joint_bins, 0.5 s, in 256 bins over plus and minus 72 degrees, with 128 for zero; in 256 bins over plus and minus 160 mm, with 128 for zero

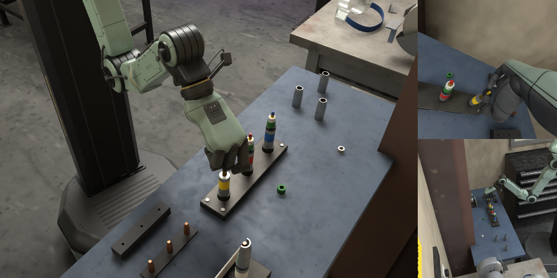R joints -1 18 116 -2 -96 3, 640 16 131, 0 0 -100, 100 -6 0, 9, tips 22 36 128, 24 74 130, 8 54 76, -13 52 68. Torso joints 663. Base. Camera 1077 -351 767, -57 43 -70, 60 80 0

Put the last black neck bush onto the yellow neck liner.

128 128 126 128 130 128 0 128 128 128 128 128 128 128 128 128 128 128 128 128 128 128 128
